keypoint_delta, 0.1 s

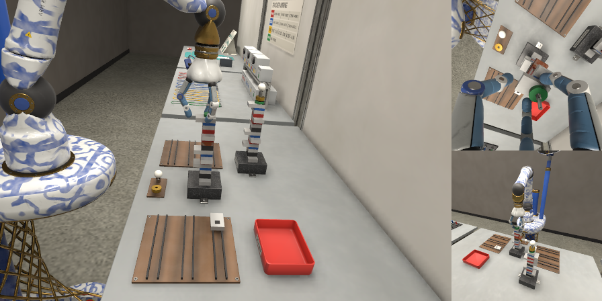R -39 265 772, -1 100 0, 100 1 9, 50, tips 0 -33 147, 28 16 146, -28 17 147. Base. Camera 513, 4 43 90, 99 -10 0

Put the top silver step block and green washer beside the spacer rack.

R499506500498501500507500500i500500500m499501500 B500500500
